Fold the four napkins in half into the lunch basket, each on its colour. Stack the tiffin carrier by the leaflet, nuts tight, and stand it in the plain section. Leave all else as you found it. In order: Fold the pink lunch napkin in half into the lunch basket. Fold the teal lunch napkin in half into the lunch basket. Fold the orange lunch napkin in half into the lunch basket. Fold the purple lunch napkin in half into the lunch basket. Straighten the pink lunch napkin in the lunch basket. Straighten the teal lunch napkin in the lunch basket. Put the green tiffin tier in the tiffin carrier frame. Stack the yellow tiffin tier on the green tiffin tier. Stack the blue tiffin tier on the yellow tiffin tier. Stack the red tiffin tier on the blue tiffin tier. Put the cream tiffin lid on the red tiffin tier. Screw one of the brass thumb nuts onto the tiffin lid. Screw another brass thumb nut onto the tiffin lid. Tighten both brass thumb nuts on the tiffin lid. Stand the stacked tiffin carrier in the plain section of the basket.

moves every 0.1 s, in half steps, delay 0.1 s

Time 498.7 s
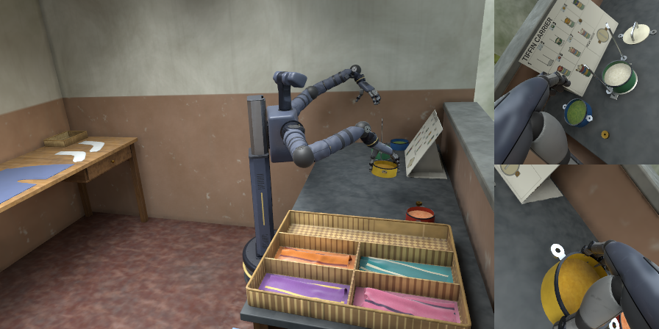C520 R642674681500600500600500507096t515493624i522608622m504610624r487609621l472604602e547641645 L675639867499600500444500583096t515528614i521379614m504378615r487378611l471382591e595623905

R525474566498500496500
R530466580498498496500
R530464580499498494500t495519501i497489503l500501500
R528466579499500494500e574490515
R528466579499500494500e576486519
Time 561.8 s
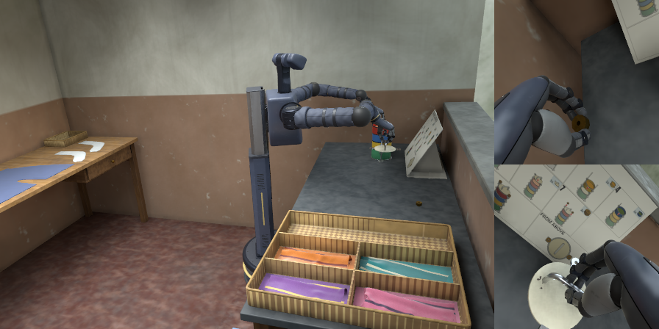C520 R671668758500600500597500477005t516537623i524557625m507555625r490543556l478542551e618614687 L693675865500600499400500498017t516471624i524439625m507438625r490458556l478458551e599617905

R499464502501470498500 L498468496500516500500
R500464503501470498500 L498470496500516500500
R500464503500470500500 L498470496502516501500
R500464503500472500500 L498470496502518501500
R499464504503472500500 L498470493500518500500
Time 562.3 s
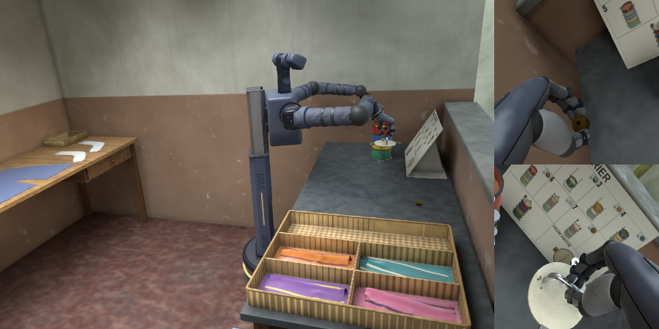C520 R671660758500600500600500503005t516537623i524557625m507555625r490543556l478542551e614611683 L693668864500600500401500511017t516471624i524439625m507438625r490458556l478458551e598615905

R499466504503470500500e488484486 L498472493500516500500
R503468510500470500500 L496474495500516500500
R505468516500472500500 L497474498500516500500
R507472520501472498500 L497476500499514502500
R507472520501472498500 L498478499499514502500
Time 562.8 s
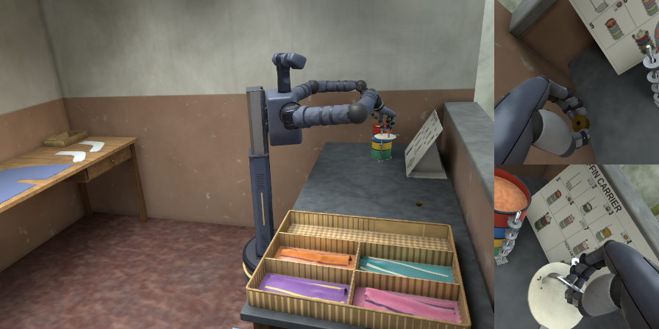C520 R671651761500600500596500529005t516537623i524557625m507555625r490543556l478542551e612608680 L692660862500600500404500527017t516471624i524439625m507438625r490458556l478458551e598614905

R507470520502472501500 L498478496500514500500
R507468520502472501500 L495476496500514500500
R506470519501472498500 L494476498500514500500
R505472516501472498500 L497476498500516500500
R507472518500472500500 L497474498500516500500
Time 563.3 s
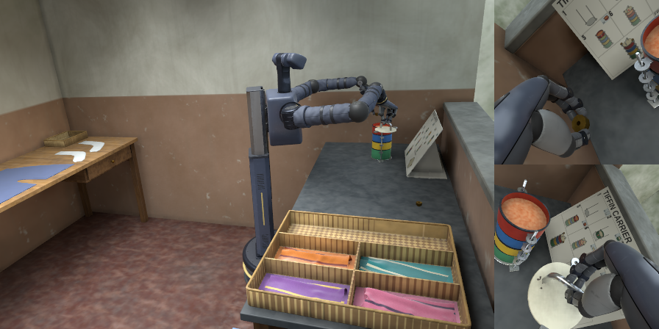C520 R674643766500600501585499553005t516537623i524557625m507555625r490543556l478542551e614607683 L691655862499600500408499539017t516471624i524439625m507438625r490458556l478458551e598613905

R509472522500472500500 L496474495500514500500
R512482537501470498500 L495480496500512500500
R516492552501468498500 L497484498500512500500
R521498558500466500500e527502553 L497486498498512499500
R523496560500466500500t501518493 L497488498500512500500
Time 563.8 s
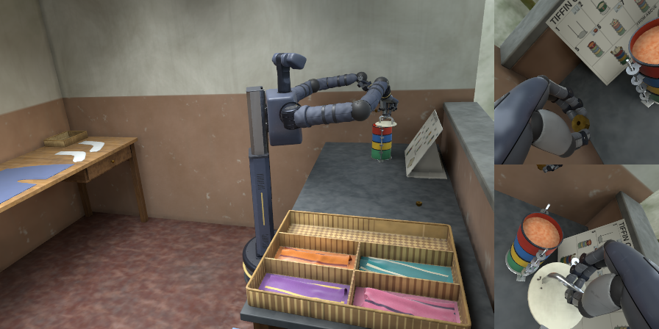C520 R677638775501600502567498575005t516537623i524557625m507556625r490543556l478542551e618607690 L691649861499600500414500551017t516471624i524439625m507438625r490458556l478458551e598612905

R521496561501468498500 L497488498499512502500
R520496560501468498500 L496486495500512500500
R520496560501466498500 L496486495500512500500
R520498560501468498500 L498486496500510500500
R520502560501476498500m498488493 L498490499500508500500
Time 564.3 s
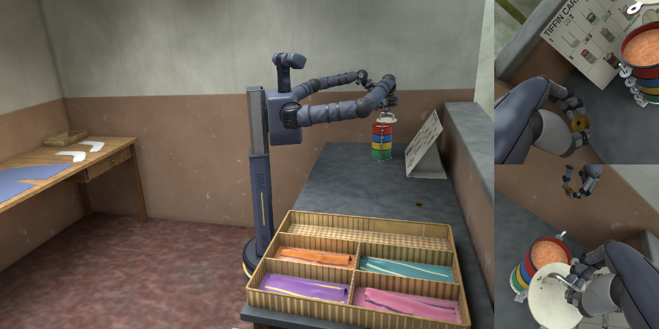C520 R683637791500600502540498592005t516537623i524557625m507555625r490543556l478542551e625609709 L690645860499600500420500560017t516471624i524439625m507438625r490458556l478458551e599611904

R520506560501484498500 L498494499500506500500
R520506560500488500500 L497496498500506500500e501492498
R519504557500488500500m499489494 L497496498
R514506541e497490560 L498496499500502500500
R507508520e497492528
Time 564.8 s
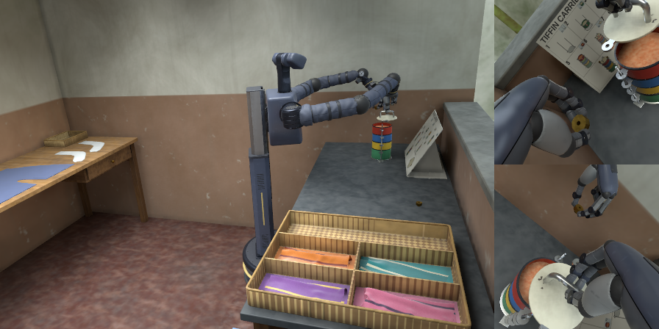C520 R688639807499600503524498597005t516537623i524557625m506555625r490543556l478542551e628609732 L690644860500600500424500565017t516471624i524439625m507438625r490458556l478458551e600610903

R504508508e499496512
R502508507e498498509 Lt502485496m499509496r499499500
R501504506
R500502503
hold
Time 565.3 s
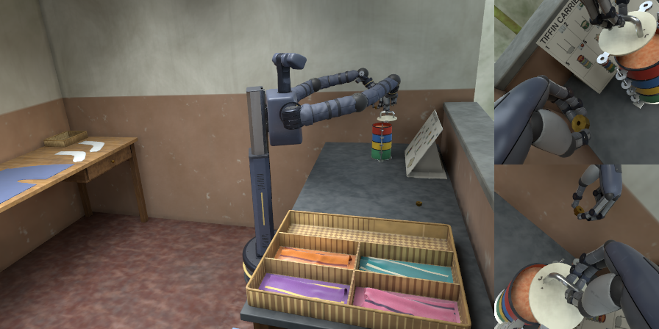C520 R689641811500600503523497597005t516537623i524557625m506555625r490543556l478542551e627608736 L690644859499600500424500565017t516471624i524439625m506438625r490457556l478458551e600610903

Ri498491496m500490495
hold
R493500500500498500500
R484502501499496502500
R480502503499496504500
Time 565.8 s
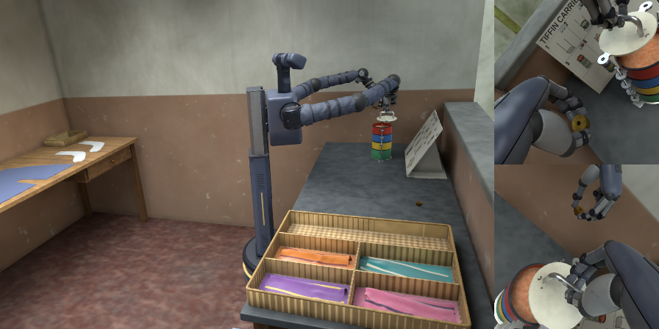C520 R689641811500600503523497597005t516536624i523557624m507555625r490543556l478542551e627608736 L690644859499600500424500565017t517471624i524439625m506439625r490457556l478458551e600610903

R483502502
R485502504499498502500
R489502502
R490502503
R492502501
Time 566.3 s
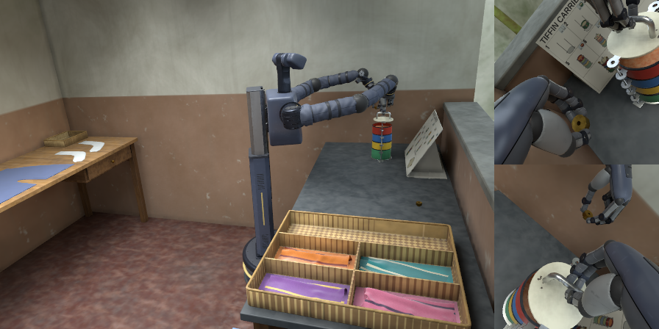C520 R685642812498600502520499598005t516536624i523557624m507555625r490543556l478542551e628609734 L690644860499600500424500565017t517471624i524439625m506439625r490457556l478458551e600610903

Lt500485495m500507497
hold
hold
R499500502499502502500
R501500506499504502500
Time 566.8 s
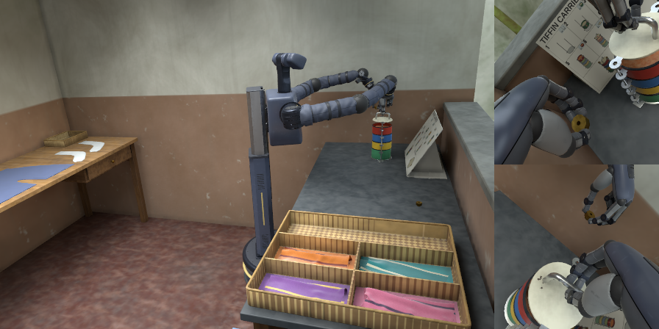C520 R684643812498600502521499598005t516536624i523557624m507555625r490543556l478542551e628609733 L690644860499600500424500565017t516471624i524439625m506438625r490457556l478458551e600610903

R501500506498504503500
R501498506498504503500
R499498504499504502500
hold
hold
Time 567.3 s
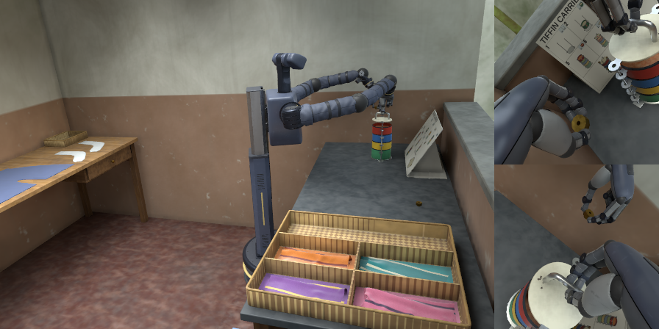C520 R684643814495600500524501597005t516536624i523557624m507555625r490543556l478542551e627609736 L690644860499600500424500565017t516471624i524439625m506438625r490457556l478458551e600610903

R500500497
R501502496
R500502497
hold
hold
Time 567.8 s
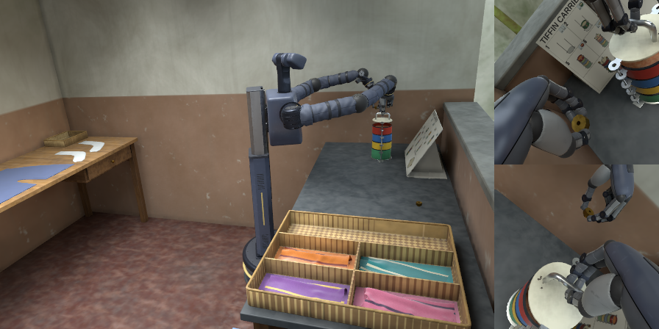C520 R684643813495600500524501597005t516536624i523557624m507555625r490543556l478542551e628609735 L690644860499600500424500565017t516471624i524439625m506438625r490457556l478458551e600610903

hold
R498502499 Lt499485496i498507498
R500504500
R500506500
R498504499
R498504499
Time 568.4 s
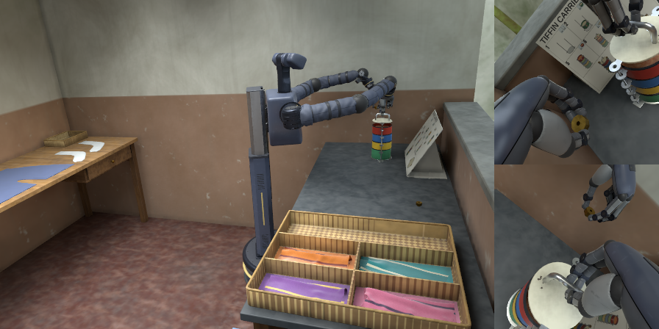C520 R684644813495600500524501597005t516536624i523557624m507555625r490543556l478542551e628610735 L690644860499600500424500565017t515471624i524439625m506438625r490457556l478458551e600610903

R498504499 Lt501484495m500508497
R498506499 Lt501483495i499508498
Lm500509497
R500504500 Li498508497m500509496
R500504500 Lt502482495i498509497
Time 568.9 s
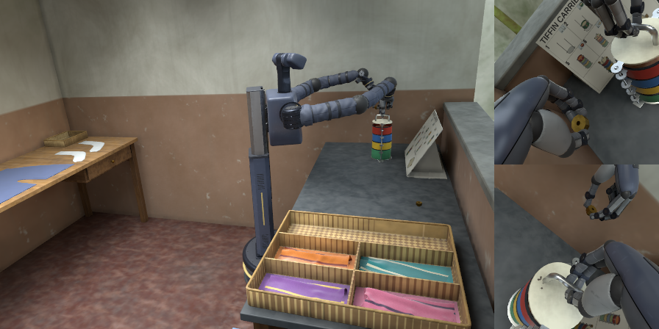C520 R684646813495600500524501597005t516536624i523557624m507555625r490543556l478542551e628610734 L690644860499600500424500565017t515471624i524440626m506438625r490457556l478458551e600610903

Lt502482494m500510496
hold
Lm500509496
hold
hold
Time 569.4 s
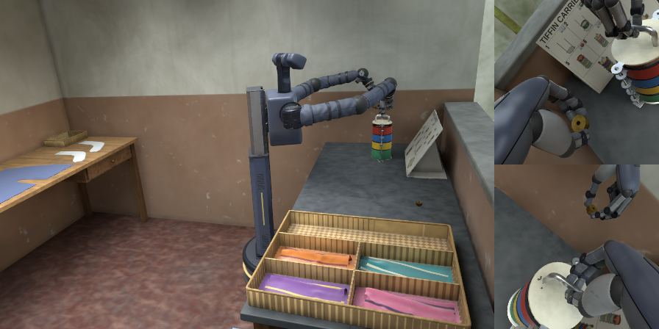C520 R684646813495600500524501597005t516536624i523557624m507555625r490543556l478542551e628611734 L690644860499600500424500565017t515470624i524440625m506438625r490457556l478458551e600610903

R498502499
R500506500
R500508500
R500506500
R498506499
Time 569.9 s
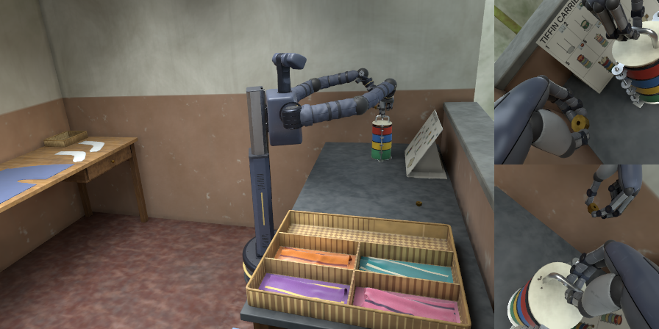C520 R684648813495600500524501597005t516536624i523557624m507555625r490543556l478542551e628611734 L690644860499600500424500565017t515470624i524440625m506438625r490457556l478458551e600610903

R500506497
R500508497
R498506499
R498504499
hold
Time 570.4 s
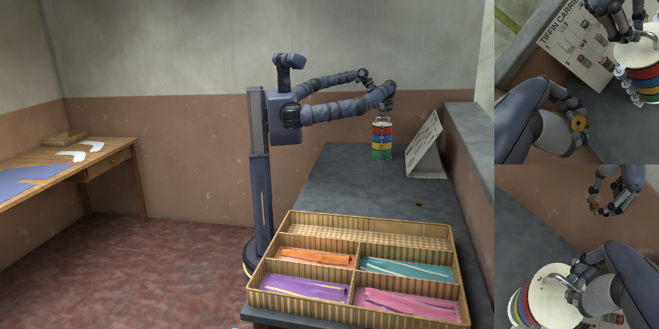C520 R684649813495600500524501597005t516537623i523557624m507555625r490543556l478542551e628613734 L690644860499600500424500565017t515470624i524440625m506438625r490457556l478458551e600610903

hold
Rt500509497i499496498m499494497
Rt500499500i500499500m500499500
Rt500498500i500501500m500501500
Rt500497500i500502500m500502500
Rt500497500i500504500m500504499
Rt500492500i500509500m500511499r500499502l500499501
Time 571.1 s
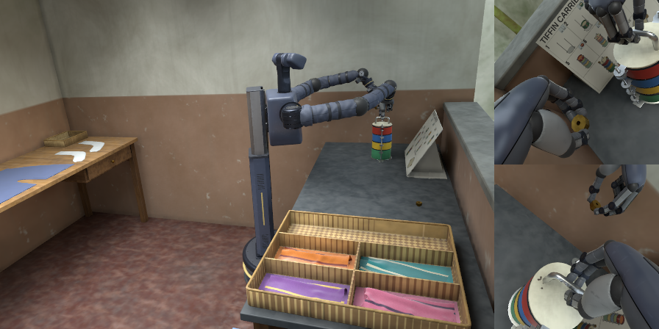C520 R684650813495600500524501597010t516534624i524560624m507558626r490543556l478542551e628613734 L690644860499600500424500565017t515470624i524440625m506438625r490457556l478458551e600610903

Rt499485501i500516501m500518500r500496503l501497503
Ri500512501m499514501r500499505l501498505
Rr500499504
Ri500502500m499502500r500501505l500500502
Rr500499505l500501503
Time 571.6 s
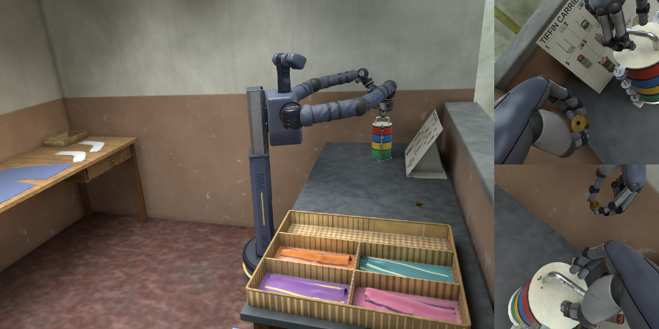C520 R684650813495600500524501597040t515519624i524574625m506575626r490541561l479539555e628613733 L690644860499600500424500565017t515470624i524440625m506438625r490457556l478458551e600610903

Rl500500503
Rr500500502
Rr500500501
Rl500500501
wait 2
R500488500t500497500i500503500m500503500
